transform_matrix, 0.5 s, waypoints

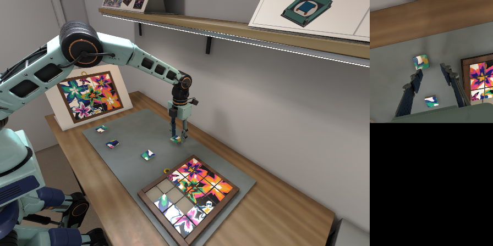R 623 -170 70, 0 0 -100, 7 -100 0, 58. Base. Camera 163 -657 598, 59 58 -56, 72 -69 6
matrix: 0.997 0.071 -0.004 0.623 0.071 -0.997 -0.003 -0.170 -0.005 0.003 -1.000 0.070; gripper: 0.058
base: 0.000 0.000 0.000

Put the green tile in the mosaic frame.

matrix: 0.997 0.078 -0.005 0.643 0.078 -0.997 -0.003 -0.139 -0.005 0.002 -1.000 0.054
